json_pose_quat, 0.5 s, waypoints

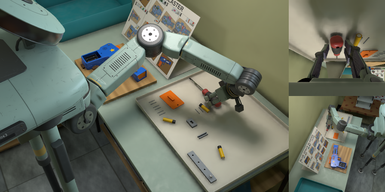R 752 -153 32, 9 56 -82, -99 16 0, 46. Base. Camera -41 -734 1004, 43 56 -71, 78 -62 -3
{"arm": {"position": [0.752, -0.153, 0.032], "rotation": [0.228, -0.620, 0.725, 0.194], "gripper": 0.046}, "base": [0.000, 0.000, 0.000]}

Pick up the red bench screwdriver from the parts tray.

{"arm": {"gripper": 0.001}}
